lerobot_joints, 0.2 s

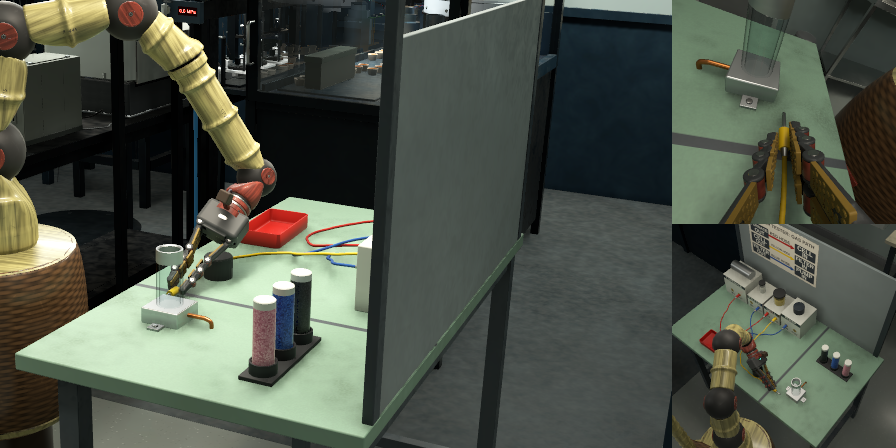R joints -16 9 59 80 -31 80 -45, 398 -40 24, -46 -67 -59, -89 30 35, 13. Torso joints 124. Camera 681 -1843 720, 0 95 -30, 100 1 4
{"j1.pos": -16.1, "j2.pos": 9.1, "j3.pos": 59.4, "j4.pos": 79.8, "j5.pos": -31.3, "j6.pos": 79.9, "j7.pos": -45.2, "grip.pos": 10, "t1.pos": 124.5}

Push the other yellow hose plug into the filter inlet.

{"j1.pos": -17.0, "j2.pos": 6.3, "j3.pos": 58.6, "j4.pos": 81.7, "j5.pos": -32.1, "j6.pos": 80.5, "j7.pos": -46.3, "grip.pos": 0, "t1.pos": 124.4}
